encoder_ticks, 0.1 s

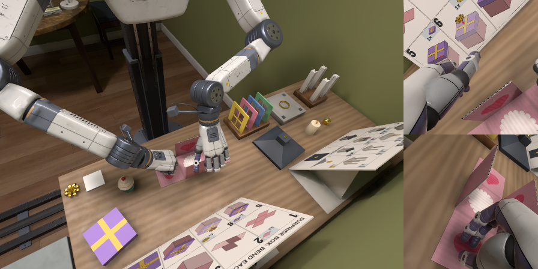R joints 52 44 -93 84 101 -33 -61, 463 -149 17, 0 0 -100, 14 99 0, 9, tips 15 35 125, 24 59 125, 6 59 125, -10 40 66, -21 39 59. L joints 53 15 -82 88 28 -73 65, 527 -29 106, -14 2 -99, -97 18 14, 0, tips 64 -95 80, 23 -80 104, 5 -84 111, -14 -78 106, -32 -68 91. Torso joints 843. Camera 796 -249 687, -48 36 -80, 50 86 8
2639,2548,987,3006,3198,1677,1349,9,15,35,125,24,59,125,6,59,125,-10,40,66,-21,39,59,2650,2224,1119,3050,2371,1220,2790,0,64,-95,80,23,-80,104,5,-84,111,-14,-78,106,-32,-68,91,843

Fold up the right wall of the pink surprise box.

2630,2545,992,2993,3209,1677,1329,14,13,29,125,24,59,125,6,59,125,-10,40,66,-21,39,59,2651,2229,1121,3075,2353,1203,2807,0,64,-95,80,23,-80,104,5,-84,111,-14,-78,106,-32,-68,91,842
